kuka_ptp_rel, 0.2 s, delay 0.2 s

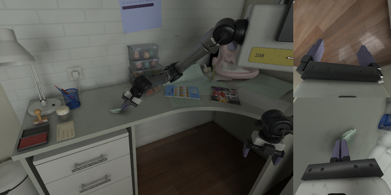R joints -15 40 25 103 12 -82 150, 347 -659 788, 21 -57 -79, 27 -75 61, 3. L joints 42 16 -76 103 44 -97 78, 379 -5 731, 0 0 -100, 0 100 0, 94. Torso joints 301. Camera 978 -250 1263, -80 -35 -49, -40 92 0

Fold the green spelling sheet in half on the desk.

R: PTP_REL {A1 1.83, A2 0.59, A3 0.90, A4 -2.32, A5 5.79, A6 -3.65, A7 -2.44}
R: GRIP(5.4)
L: PTP_REL {A1 0.01, A2 -0.08, A3 0.00, A4 -0.07, A5 0.00, A6 0.01, A7 0.00}
